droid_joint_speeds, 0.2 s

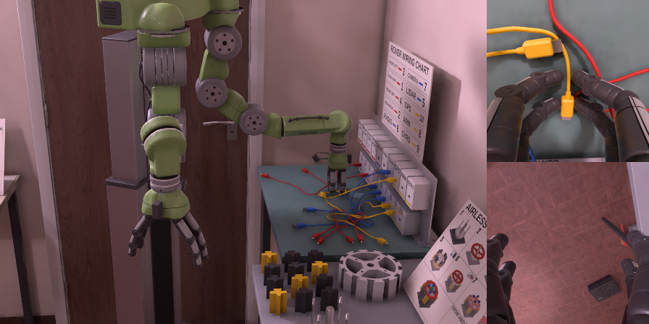R joints 63 5 77 36 106 164 39, 296 -618 265, 0 0 -100, 100 7 0, 126, tips 18 -74 147, 18 74 147, -18 74 147, -18 -74 147. L joints 29 -13 54 51 36 -111 -62, 439 393 16, 1 0 -100, -35 94 0, 8, tips 19 11 147, 18 -13 147, -18 -15 147, -18 15 148. Torso joints 815. Base. Camera 847 -1629 918, -33 87 -37, 93 36 1

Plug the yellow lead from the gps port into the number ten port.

[0.00, 0.00, -0.01, 0.00, 0.00, 0.00, 0.00, 0.00, 0.000, 0.000, 0.000, 0.000, 0.000, 0.000, 0.000, 0.000, 0.000, 0.000, 0.000, 0.000, 0.00, 0.00, 0.01, 0.00, 0.01, -0.01, 0.01, 1.00, 0.000, -0.020, 0.000, 0.000, 0.013, 0.000, 0.000, -0.012, 0.001, 0.000, 0.017, -0.003, 0.000, 0.000, 0.000, 0.00]
